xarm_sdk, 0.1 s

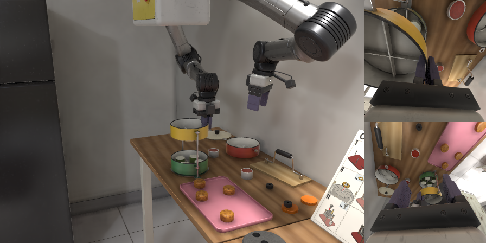R 238 -207 304, -9 11 -99, -80 -59 0, 70. L 158 18 178, 0 0 -100, 100 -7 0, 6. Base. Camera -415 -1140 562, 36 89 -27, 93 -38 -1
right.set_servo_cartesian([237.8, -207.0, 304.4, 179.8, 8.0, -53.6])
right.set_gripper_position(632)
left.set_servo_cartesian([158.2, 18.2, 177.9, -179.8, 0.0, 86.2])
left.set_gripper_position(51)
base.move(0.0, 0.0, 0.0)

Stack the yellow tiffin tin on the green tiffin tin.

left.set_servo_cartesian([158.3, 18.2, 161.8, -179.6, 0.0, 86.3])
left.set_gripper_position(3)
